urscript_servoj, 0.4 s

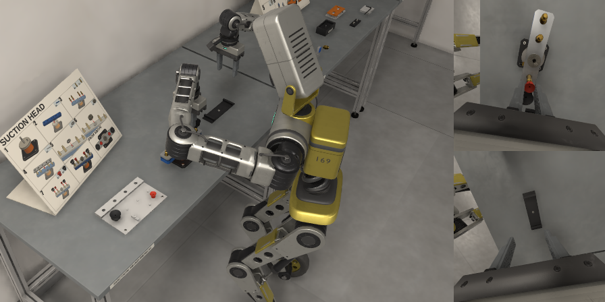R joints 108 70 -78 117 -70 112 -17, 341 -298 1053, 0 0 -100, 93 -37 0, 60. L joints 99 8 -85 88 99 -97 -30, 408 -37 986, 0 0 -100, 93 -36 0, 20. Torso joints 355. Base. Camera 3 1228 2118, 15 -71 -69, -97 -25 5
servoj([1.8800, 1.2240, -1.3689, 2.0501, -1.2270, 1.9481, -0.2907]) # right
rq_move(117) # right
servoj([1.7320, 0.1352, -1.4802, 1.5341, 1.7243, -1.6846, -0.5211]) # left
rq_move(209) # left
set_torso([0.355])
set_base([0.000, 0.000, 0.0000])

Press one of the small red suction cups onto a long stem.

servoj([1.8793, 1.2228, -1.3694, 2.0484, -1.2278, 1.9480, -0.2913]) # right
servoj([1.7117, 0.1420, -1.4925, 1.5482, 1.7058, -1.6688, -0.5174]) # left
rq_move(229) # left
set_base([0.000, 0.000, 0.0004])
